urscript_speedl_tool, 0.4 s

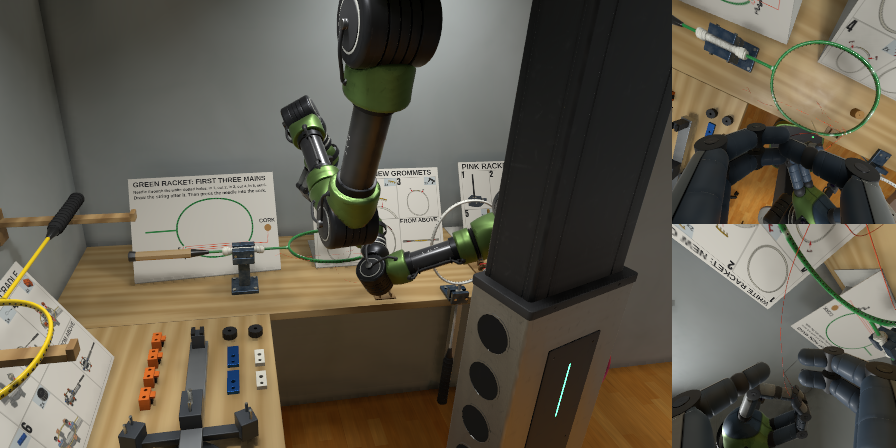R 36 535 1223, -51 -2 86, -60 72 -35, 26, tips 0 -22 130, 12 22 130, -12 21 131. L -35 496 1221, -10 100 0, 86 8 50, 0, tips 0 4 128, 12 -3 129, -12 -3 130. Base. Camera 1561, 1 42 91, 100 -3 0

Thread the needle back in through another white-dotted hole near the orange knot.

speedl(in_tool([-0.001, -0.002, 0.037, 0.00, 0.00, 0.00]), a=5) # right
rq_move(202) # right
set_thumb([0.000, 0.000, 0.000]) # right
set_index([0.000, 0.000, 0.000]) # right
set_middle([0.000, 0.000, 0.000]) # right
speedl(in_tool([0.001, 0.001, 0.002, 0.00, 0.00, 0.00]), a=5) # left
rq_move(255) # left
set_thumb([0.000, 0.000, 0.000]) # left
set_index([0.000, 0.000, 0.000]) # left
set_middle([0.000, 0.000, 0.000]) # left
set_base([0.000, 0.000, 0.000])
